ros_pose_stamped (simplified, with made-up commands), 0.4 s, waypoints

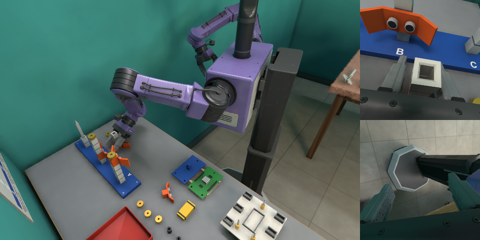R 255 -222 192, -49 -1 -87, -86 16 48, 94. L 516 367 34, 21 81 -54, 97 -25 0, 46. Base. Camera -142 796 758, 40 -65 -64, -87 -49 -6
right_pose: {position: {x: 0.2550, y: -0.2219, z: 0.1917}, orientation: {x: 0.628, y: -0.736, z: -0.159, w: 0.195}}
right_gripper: {position: 0.0940}
left_pose: {position: {x: 0.5161, y: 0.3672, z: 0.0343}, orientation: {x: -0.695, y: -0.537, z: -0.379, w: 0.292}}
left_gripper: {position: 0.0460}
base: {forward: 0.0000, left: 0.0000, turn_left: 0.000}

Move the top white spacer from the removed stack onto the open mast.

right_pose: {position: {x: 0.2550, y: -0.2218, z: 0.1917}, orientation: {x: 0.628, y: -0.736, z: -0.159, w: 0.195}}
left_pose: {position: {x: 0.5096, y: 0.3421, z: 0.0937}, orientation: {x: -0.695, y: -0.537, z: -0.379, w: 0.292}}
